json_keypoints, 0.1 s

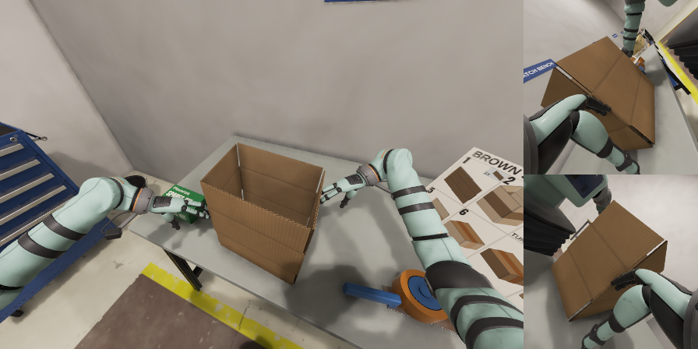R 501 -210 146, -6 37 -93, -16 92 37, 81, tips 13 -10 103, 18 89 104, 3 89 105. L 439 195 144, 6 -37 -93, -16 91 -37, 81, tips 12 11 103, 17 -87 105, 4 -90 105. Base. Head 0 33. Camera 156 0 564, 75 0 -66, 0 -100 0
{"right": {"points": [508.3, -253.6, 257.6, 508.5, -255.6, 127.5, 492.8, -163.6, 164.9], "thumb": [12.7, -10.3, 103.3], "index": [17.5, 88.9, 104.1], "middle": [3.0, 89.2, 105.3]}, "left": {"points": [431.7, 239.1, 255.9, 431.5, 241.1, 125.8, 447.4, 149.1, 163.2], "thumb": [12.4, 10.7, 103.2], "index": [17.4, -87.3, 104.8], "middle": [3.6, -89.8, 105.0]}, "base": [0.0, 0.0, 0.000], "head": [0.001, 0.574]}

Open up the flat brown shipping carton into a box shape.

{"right": {"points": [520.0, -240.7, 257.6, 520.6, -242.5, 127.5, 499.3, -151.6, 165.0], "thumb": [12.7, -10.3, 103.6], "index": [17.6, 92.7, 103.0], "middle": [3.0, 89.4, 105.3]}, "left": {"points": [416.6, 219.0, 255.4, 416.1, 220.9, 125.3, 437.6, 130.1, 162.7], "thumb": [12.5, 10.7, 103.2], "index": [17.5, -93.2, 102.2]}, "head": [0.002, 0.574]}
